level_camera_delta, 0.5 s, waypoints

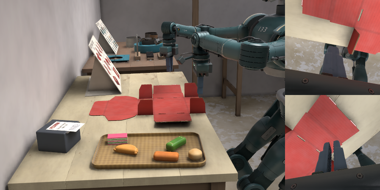R 122 410 1763, 0 100 0, 56 0 83, 7. L 218 416 1376, -1 100 0, 1 0 100, 0. Base. Camera 538, -1 30 96, 100 4 0

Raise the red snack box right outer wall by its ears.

R441493453500554500563 L543496605501500512501 B500500500
